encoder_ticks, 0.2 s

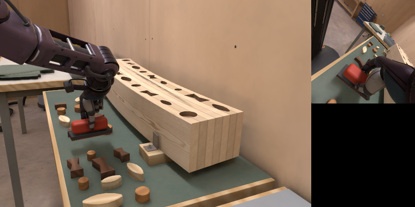R joints -38 47 11 105 86 -61 -84, 227 -307 837, 0 -1 -100, 32 95 -1, 26, tips 13 21 104, 20 59 105, 5 59 105, -8 35 48, -18 35 43. Torso joints 790. Base. Camera -178 -921 1126, 70 64 -31, 68 -73 1
1621,2586,2177,3237,3025,1351,1091,26,13,21,104,20,59,105,5,59,105,-8,35,48,-18,35,43,790,0,0,2048

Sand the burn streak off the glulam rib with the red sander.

1599,2594,2203,3267,3029,1351,1118,11,17,55,89,18,40,99,4,42,98,-8,36,47,-18,35,43,790,0,0,2048
